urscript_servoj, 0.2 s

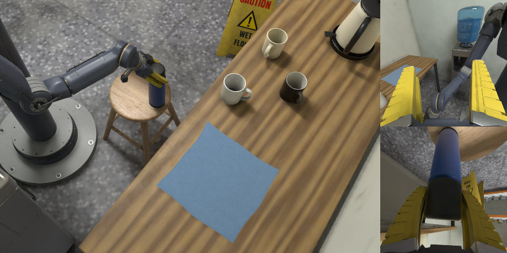R joints 19 0 -37 79 21 -70 36, 618 36 667, 54 22 -81, -38 92 0, 70. L joints 32 26 -14 113 -92 94 -69, 470 76 1157, -20 -98 -7, -98 20 6, 110. Camera 673 -875 2003, 5 45 -89, 100 3 7
servoj([0.3299, -0.0040, -0.6462, 1.3844, 0.3677, -1.2303, 0.6232]) # right
rq_move(94) # right
servoj([0.5643, 0.4530, -0.2434, 1.9806, -1.6115, 1.6490, -1.1975]) # left
rq_move(0) # left

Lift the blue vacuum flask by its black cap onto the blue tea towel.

servoj([0.3305, -0.0041, -0.6453, 1.3847, 0.3688, -1.2314, 0.6223]) # right
rq_move(117) # right
